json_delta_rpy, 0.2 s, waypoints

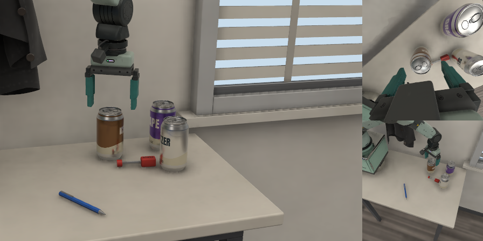R 478 82 1043, 0 0 -100, 91 -42 0, 94. Camera 120 -1267 1476, 35 88 -32, 93 -36 5

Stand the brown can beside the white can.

{"arm": {"position": {"x": -3.2, "y": 3.1, "z": -26.0}, "rotation": {"roll": 0.0, "pitch": 0.0, "yaw": 0.1}}}
